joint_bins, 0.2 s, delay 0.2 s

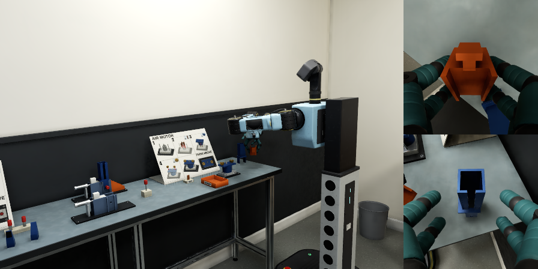R joints 69 35 -71 86 -83 53 -124, 573 -11 154, 21 71 -67, 96 -28 0, 66, tips 19 -42 131, 19 41 131, -19 41 131, -19 -41 131. L joints 82 33 -84 104 -97 93 119, 444 84 120, 0 0 -100, 67 74 0, 33, tips 19 24 130, 19 -26 131, -19 -25 131, -19 24 130. Torso joints 693. Base. Camera -897 1587 579, 77 -62 -17, -63 -77 -4

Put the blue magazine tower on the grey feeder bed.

126 123 127 122 128 126 124 146 128 128 128 128 128 128 128 127 128 128 129 128 130 133 130 132 131 130 103 42 128 128 128 128 128 128 128 128 128 128 128 128 128 128 128 128
